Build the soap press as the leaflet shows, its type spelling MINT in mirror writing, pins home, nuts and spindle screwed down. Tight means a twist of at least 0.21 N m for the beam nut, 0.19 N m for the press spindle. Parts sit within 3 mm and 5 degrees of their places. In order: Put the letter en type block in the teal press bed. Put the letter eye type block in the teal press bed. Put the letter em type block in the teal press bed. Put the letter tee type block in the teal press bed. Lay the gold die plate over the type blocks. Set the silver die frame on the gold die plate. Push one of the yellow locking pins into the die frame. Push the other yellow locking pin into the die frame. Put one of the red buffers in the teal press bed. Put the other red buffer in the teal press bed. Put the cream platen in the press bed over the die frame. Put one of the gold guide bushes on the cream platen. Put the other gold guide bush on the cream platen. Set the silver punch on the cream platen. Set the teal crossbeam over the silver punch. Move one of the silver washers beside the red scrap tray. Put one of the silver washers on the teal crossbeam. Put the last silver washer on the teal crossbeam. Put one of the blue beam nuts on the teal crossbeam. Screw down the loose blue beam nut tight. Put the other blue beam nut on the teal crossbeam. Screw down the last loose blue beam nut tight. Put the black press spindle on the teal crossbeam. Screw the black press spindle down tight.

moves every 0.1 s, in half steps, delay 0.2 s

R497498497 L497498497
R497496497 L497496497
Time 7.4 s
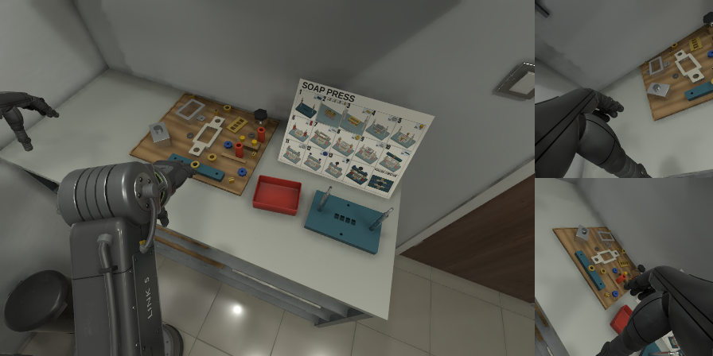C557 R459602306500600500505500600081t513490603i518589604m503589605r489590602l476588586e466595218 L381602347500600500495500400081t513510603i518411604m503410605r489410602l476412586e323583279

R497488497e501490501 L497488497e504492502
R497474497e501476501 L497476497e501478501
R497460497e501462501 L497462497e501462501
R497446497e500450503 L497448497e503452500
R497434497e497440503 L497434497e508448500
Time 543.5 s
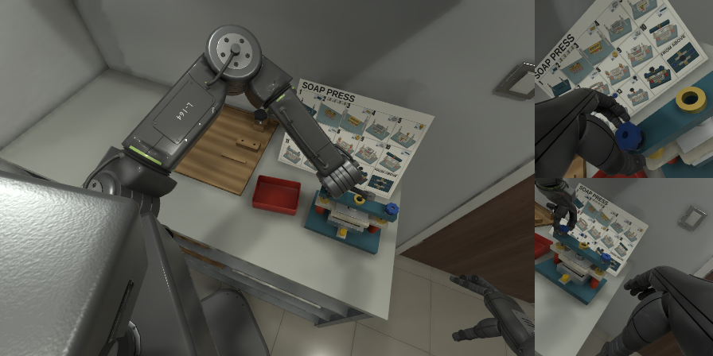C557 R593625261479596519532488594081t513490603i518589604m503590605r489590602l476588586e559610171 L550645339500600499478499403044t513489605i520432605m505433605r492466555l482467549e486563352

L496496501500550500500m500508500e482470495
L496498501499602501500t500496499i500501499m500501499e441494551
L496498498499632501500t501487496i499504498m500504497r500500498l500500498e407536600
L497498497500646500500t501479493i499508497m500507496e381578627
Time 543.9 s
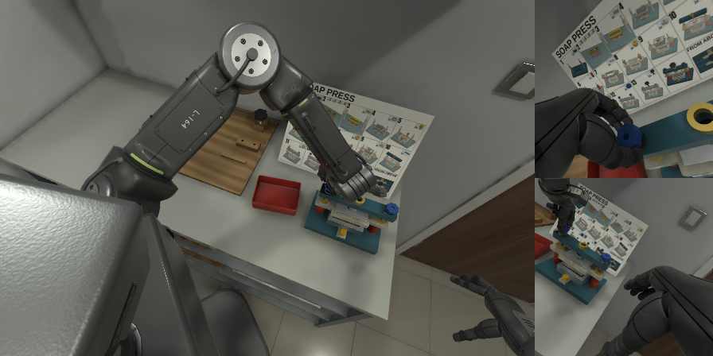C557 R594625261479596519532488594081t513490603i518589604m503590605r489590602l476588586e559610171 L551644339500600500487500401028t513482605i520442606m505442606r492466555l482467550e493556341

L497498500500650497500t500481494r500500497l501500498e365608628
L497496503500652497500t500482495i499512498m500512497l501500498e370608604
L496498504500652497500r500500498e386592575
L496498501500648497500r500500498l500500498
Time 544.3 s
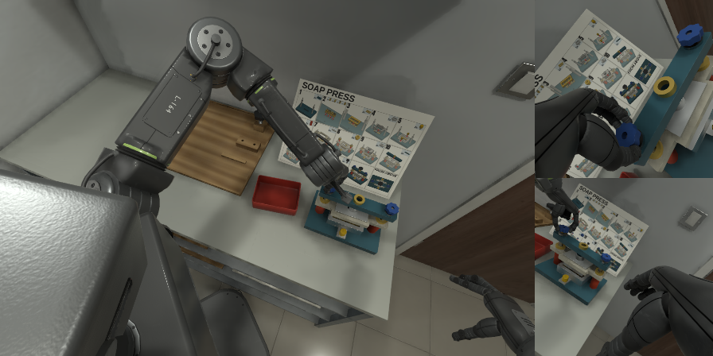C557 R593625261479596519532488594081t513490603i518589604m503590605r489590602l476588586e559610171 L551645338498600499422498438026t513479604i520441605m505440605r492466553l483467548e478564358

L497498503499638496500t502481494i498511497r500500498l500500498
L499498501499630493500e468554519
L498498504497630494500r500500498l500499498
L500498503496634496500
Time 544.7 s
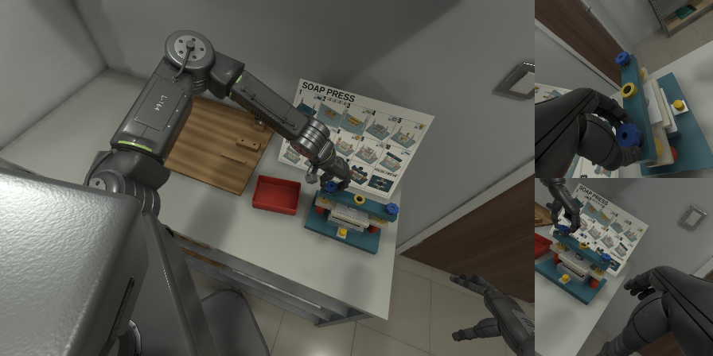C557 R593625261479596519532488594081t513490603i518589604m503590605r489590602l476588586e559610171 L550645338497600501401497511025t513479604i520441605m505440605r492466550l482467546e463574367

L499498501494642497500
L499498499493648498500t499482494m500511496r500499499l500499499
L499498499492642497500
Re501502504 L497498497493632498500e600526460
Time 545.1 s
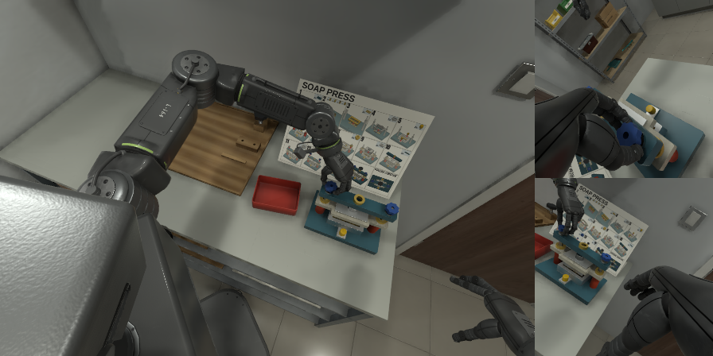C557 R593625261479596519532488594081t513490603i518589604m503590605r489590602l476588586e559610171 L551645339498600503432497573025t515479604i520441605m505441605r492466549l482466544e464585369

Re501502504 L497500497493614498500t498486496i499509498m500508497r500499499e600486451
L497498497497578500500t499495499i500503499m500503499r499500500e577468459
L499498499497532500500t501500500i500499500m500499500r500501500
L497498500500468500500t501500500i500498500m500498500
